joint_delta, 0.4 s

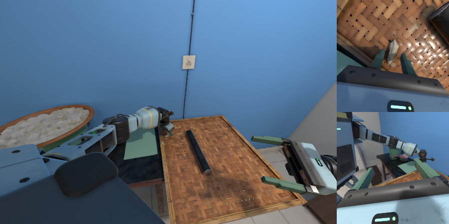R joints 64 23 -28 92 -58 82 -70, 465 -48 372, -32 95 -7, 93 32 20, 110. L joints 85 36 -75 42 -100 58 -11, 662 414 53, 28 -7 -96, -25 -97 0, 44. Torso joints 458. Camera 154 52 653, 67 49 -55, 59 -81 0

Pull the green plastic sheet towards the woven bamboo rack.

R500500500499500500500500 L493594533656540517575500
